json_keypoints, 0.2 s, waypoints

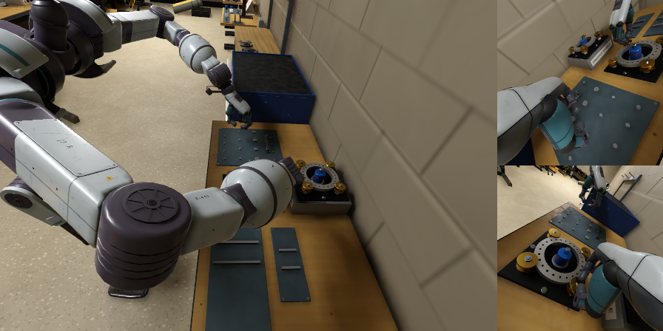R 703 -96 853, -1 -2 -100, 5 100 -2, 0, tips 24 43 133, 27 71 136, 9 55 80. L 603 293 904, 0 0 -100, -91 42 0, 9, tips 24 -37 133, 27 -79 135, 8 -54 93. Base. Camera 548 -707 1554, 9 74 -66, 100 -5 8
{"right": {"points": [704.4, -93.8, 972.8, 702.7, -105.8, 853.0, 703.7, -85.8, 852.6], "thumb": [24.3, 43.3, 132.9], "index": [27.4, 70.5, 135.5], "middle": [8.9, 55.3, 80.3]}, "left": {"points": [602.5, 293.5, 1024.1, 589.4, 299.5, 904.1, 615.7, 287.2, 904.1], "thumb": [24.2, -37.3, 133.0], "index": [26.6, -79.2, 135.2], "middle": [8.2, -54.3, 93.1]}, "base": [0.0, 0.0, 0.000]}

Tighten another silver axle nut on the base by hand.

{"right": {"points": [704.5, -95.6, 970.7, 700.6, -105.8, 850.8, 707.0, -86.9, 850.6], "thumb": [25.3, 52.1, 128.8], "index": [28.6, 63.1, 131.8], "middle": [8.9, 55.3, 80.2]}, "left": {"points": [603.5, 293.9, 1024.0, 590.4, 299.9, 904.0, 616.6, 287.7, 904.0], "thumb": [24.3, -36.6, 133.3], "index": [26.6, -79.0, 135.2], "middle": [8.0, -54.4, 93.0]}, "base": [0.1, 0.1, 0.000]}
